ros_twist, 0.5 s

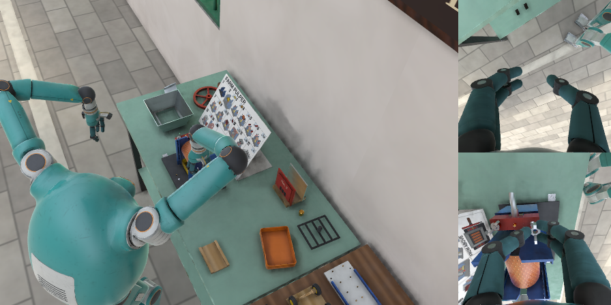R 449 -154 171, 0 0 -100, -83 56 0, 6, tips 0 -14 145, 12 9 146, -12 10 146. L 402 341 169, 0 0 -100, -90 -43 0, 39, tips 0 29 145, 12 -28 147, -12 -28 147. Base. Camera -441 -716 1581, 57 28 -77, 48 -88 4

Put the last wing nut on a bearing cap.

right_twist: {linear: {x: 0.010, y: -0.009, z: -0.013}, angular: {x: 0.03, y: 0.04, z: 0.03}}
right_gripper: {position: 0.000}
right_thumb: {thumb_x: 0.000, thumb_y: 0.000, thumb_z: 0.000}
right_index: {index_x: 0.000, index_y: 0.000, index_z: 0.000}
right_middle: {middle_x: 0.000, middle_y: 0.000, middle_z: 0.000}
left_twist: {linear: {x: 0.000, y: 0.000, z: 0.000}, angular: {x: 0.00, y: 0.00, z: 0.00}}
left_gripper: {position: 0.040}
left_thumb: {thumb_x: 0.000, thumb_y: 0.000, thumb_z: 0.000}
left_index: {index_x: 0.000, index_y: 0.000, index_z: 0.000}
left_middle: {middle_x: 0.000, middle_y: 0.000, middle_z: 0.000}
cmd_vel: {linear: {x: 0.000, y: 0.000}, angular: {z: 0.000}}
